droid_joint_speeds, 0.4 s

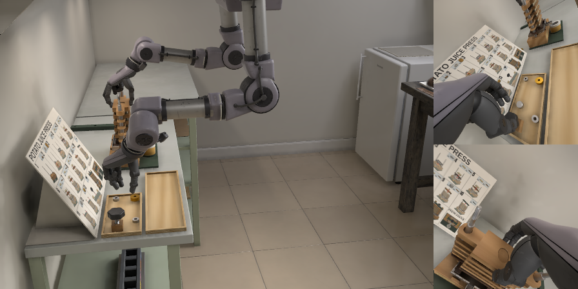R joints -14 5 114 3 -63 3, 402 -292 223, -1 0 -100, 100 -2 -1, 54, tips 15 11 125, 23 79 125, 5 79 126, -12 43 56, -28 40 51. L joints -10 5 100 32 -64 -51, 381 219 132, 0 0 -100, -71 71 0, 36, tips 15 -21 124, 23 -72 125, 5 -72 125, -11 -40 66, -27 -38 59. Torso joints 710. Base. Camera 302 1491 757, -13 -92 -37, -99 15 -2

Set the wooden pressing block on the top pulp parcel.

[0.00, 0.00, 0.00, 0.00, 0.00, 0.00, 0.28, -0.001, -0.030, -0.001, 0.003, 0.027, 0.000, 0.000, 0.026, 0.001, 0.000, -0.004, 0.011, 0.001, -0.004, 0.009, 0.00, 0.00, 0.00, 0.00, 0.00, 0.00, 0.62, 0.000, 0.000, 0.000, 0.000, 0.000, 0.000, 0.000, 0.000, 0.000, 0.000, 0.000, 0.000, 0.000, 0.000, 0.000, 0.000, 0.000, 0.000, 0.000]
